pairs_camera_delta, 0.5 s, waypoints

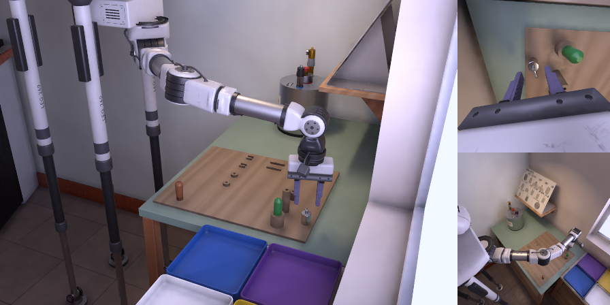R 206 125 1205, 0 89 46, -99 -7 14, 44. Base. Camera 741, 0 -89 -46

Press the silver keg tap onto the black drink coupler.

position x=+2 y=+43 z=+20 rotation rx=-0.2 ry=+1.8 rz=+1.4 | base forward=+0 left=+0 turn_left=+0.0
